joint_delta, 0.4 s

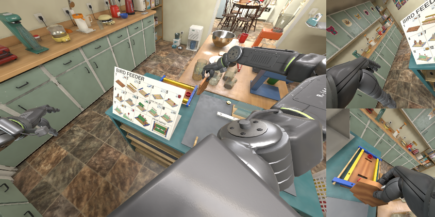R joints 48 103 -63 92 115 -41 -28, 415 -570 189, 0 0 -100, 99 14 0, 7, tips 13 26 105, 20 45 106, 6 46 105, -9 36 47, -18 35 43. L joints 91 62 -94 125 44 -56 63, 532 171 236, 25 -6 -97, -93 25 -26, 81, tips 13 10 103, 18 -89 104, 3 -90 105, -11 -90 102, -24 -88 86. Torso joints 796. Base. Head -35 52. Camera 114 -44 600, 50 -35 -79, -57 -82 0

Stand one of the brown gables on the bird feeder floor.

R505457521469492467471493t502519493i497489496m499494497r500499500l500500500 L500499500499500501500500 B500500500
